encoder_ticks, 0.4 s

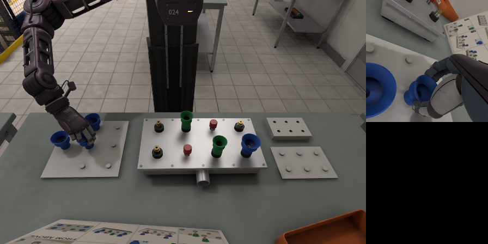R joints 34 74 -55 84 113 -40 -61, 459 -376 50, 8 -1 -100, 70 72 5, 33, tips 13 17 104, 20 62 105, 5 63 105, -8 34 50, -18 33 45. Torso joints 741. Base. Camera 914 -160 583, -65 15 -74, 19 98 3
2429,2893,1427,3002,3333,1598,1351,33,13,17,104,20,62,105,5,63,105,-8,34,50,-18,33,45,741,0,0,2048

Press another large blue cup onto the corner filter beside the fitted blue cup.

2465,2921,1425,3078,3275,1587,1455,17,14,31,101,19,55,104,5,54,103,-8,35,48,-18,34,44,741,0,0,2048
